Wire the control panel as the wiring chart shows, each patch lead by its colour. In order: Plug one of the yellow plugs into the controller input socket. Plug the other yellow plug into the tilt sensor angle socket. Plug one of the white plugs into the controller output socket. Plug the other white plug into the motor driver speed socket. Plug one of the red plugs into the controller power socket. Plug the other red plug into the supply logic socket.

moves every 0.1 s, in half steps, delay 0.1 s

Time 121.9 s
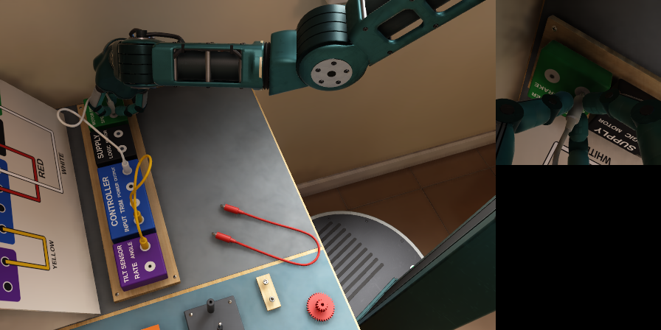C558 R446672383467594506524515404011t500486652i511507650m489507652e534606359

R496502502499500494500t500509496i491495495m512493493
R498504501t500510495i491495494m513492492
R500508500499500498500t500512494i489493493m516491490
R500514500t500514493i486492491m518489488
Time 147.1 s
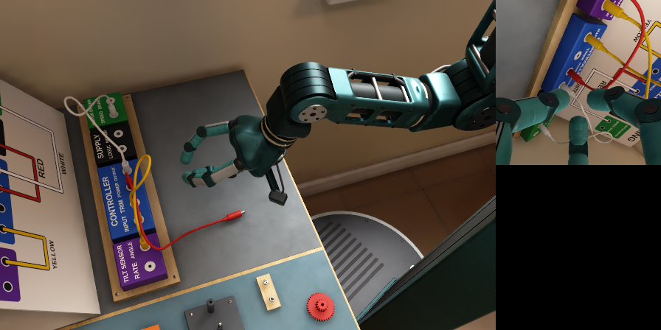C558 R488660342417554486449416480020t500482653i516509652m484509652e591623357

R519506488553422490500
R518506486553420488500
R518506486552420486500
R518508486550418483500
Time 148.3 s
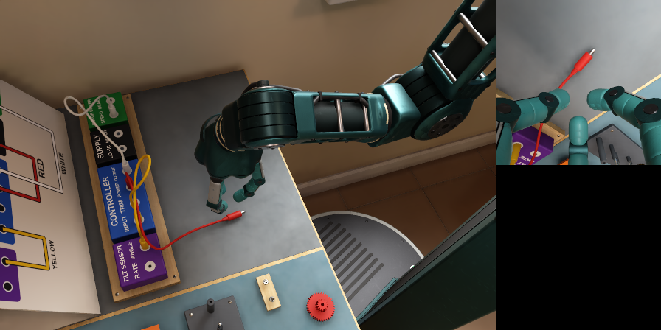C558 R502666334504599487564488424020t500482653i516509652m484509652e572622351

R512500493528442476500
R509498495520460483500
R506498499511478492500
hold
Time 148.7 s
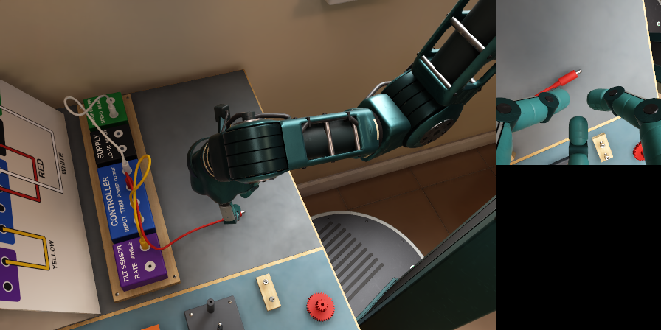C558 R505666333520597512586488451020t500482653i516509652m484509652e567620347

hold
hold
R498514501499502498500
R498528501501506497500
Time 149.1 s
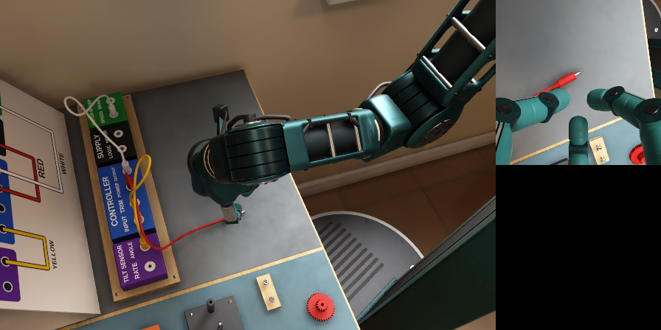C558 R505666333520597513587488452020t500482653i516509652m484509652e567620346

R496546502501510497500
R496554500502510499500
R496552502500508500500
R498542501500506500500
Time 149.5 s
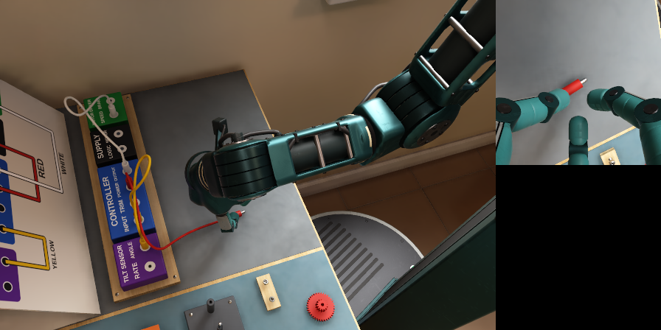C558 R504676333523597512584487447020t500482653i516509652m484509652e565620346

R501532502500504500500
R500526500500502500500
R500520500
R500514500
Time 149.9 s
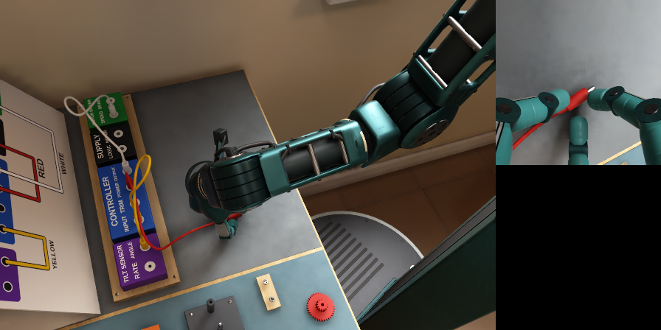C558 R504683334524596512582487445020t500482653i516509652m484509652e565620346

R500510500
R500508500
hold
Ri500500501
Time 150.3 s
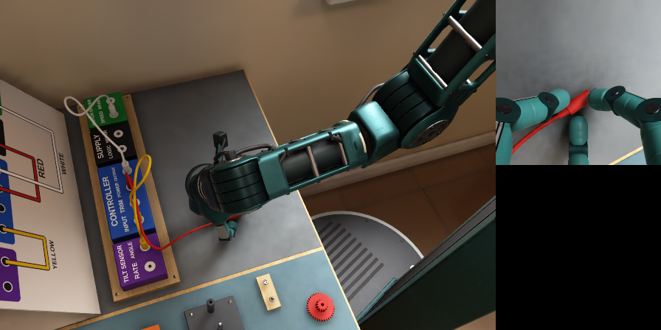C558 R504684334524596512582487445020t500482653i516509652m484509652e564620346

hold
hold
R503506501
R506506503
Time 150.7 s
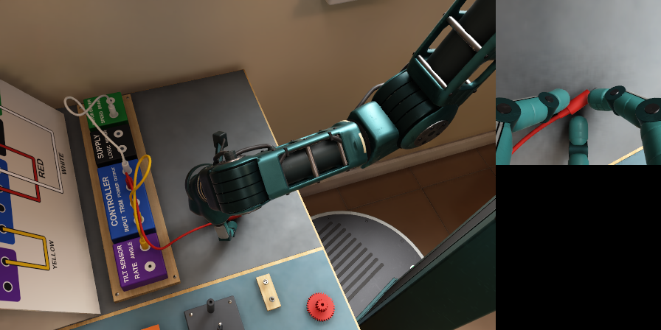C558 R504684334524596512582487445021t500482653i516509652m484509652e564620345

R508506503
R506504503i499500501
hold
hold
